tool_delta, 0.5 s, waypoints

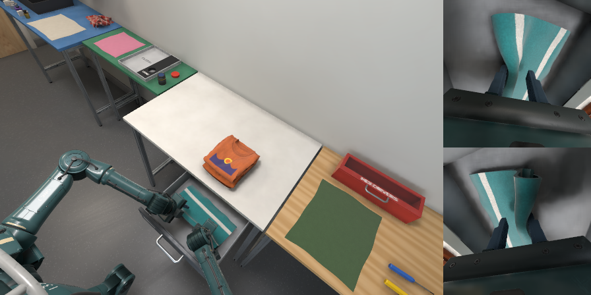R 30 955 282, 17 89 41, -58 43 -69, 36. L -81 956 364, 36 90 24, 58 -42 70, 36. Base. Camera 1690, 7 80 60, 100 -9 0

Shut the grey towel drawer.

R489502418507500499500 L492497418493500501500 B500500500
